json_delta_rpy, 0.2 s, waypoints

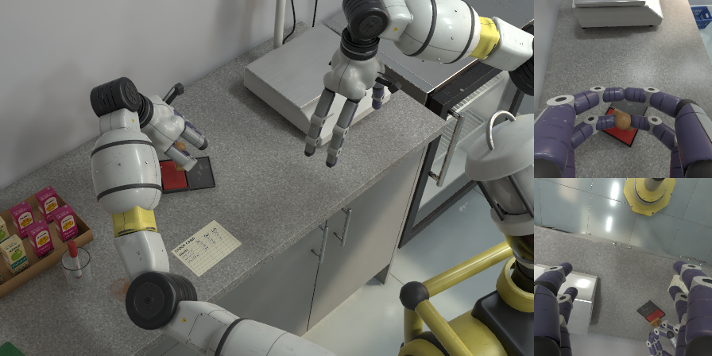R 675 0 1185, 0 0 -100, -46 89 0, 202, tips 29 -117 235, 29 116 235, -29 116 235, -29 -116 235. L 930 299 1024, 10 -58 -81, -99 -17 0, 0, tips 29 12 210, 29 -8 210, -29 -25 209, -29 25 209. Camera -371 905 2553, 54 -36 -76, -50 -86 5

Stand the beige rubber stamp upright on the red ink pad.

{"right": {"position": {"x": 0.4, "y": -0.1, "z": -0.3}, "rotation": {"roll": -0.1, "pitch": 0.1, "yaw": 0.0}}, "left": {"position": {"x": 3.6, "y": 23.3, "z": -19.7}, "rotation": {"roll": 0.5, "pitch": 0.2, "yaw": 0.0}, "thumb": {"thumb_x": 0.0, "thumb_y": -7.3, "thumb_z": -4.2}, "index": {"index_x": 0.0, "index_y": 12.0, "index_z": -7.1}, "middle": {"middle_x": 0.0, "middle_y": 11.9, "middle_z": -5.3}, "ring": {"ring_x": 0.0, "ring_y": -11.7, "ring_z": -5.3}}}
